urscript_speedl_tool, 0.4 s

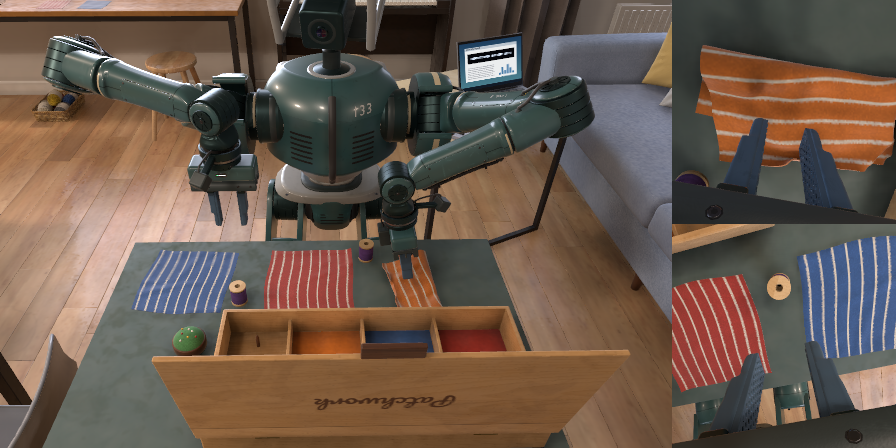R -190 563 734, 0 100 0, -100 0 -2, 35. L 145 705 755, 17 98 0, 2 0 -100, 27. Base. Camera 746, 0 62 79, 100 0 0

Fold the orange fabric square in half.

speedl(in_tool([0.000, 0.000, 0.000, 0.00, 0.00, 0.00]), a=5) # right
rq_move(175) # right
speedl(in_tool([-0.008, -0.021, 0.056, 0.00, 0.00, 0.01]), a=5) # left
rq_move(194) # left
set_base([0.000, 0.000, 0.000])
